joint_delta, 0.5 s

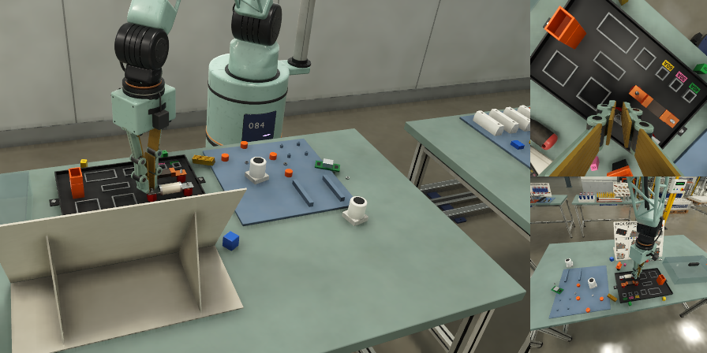R joints 41 37 103 0 40 108, 603 -501 856, 1 0 -100, -51 86 0, 13. Torso joints 5. Base. Camera 1671 -719 1617, -74 37 -56, 38 92 10

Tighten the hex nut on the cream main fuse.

R496507484495511038500
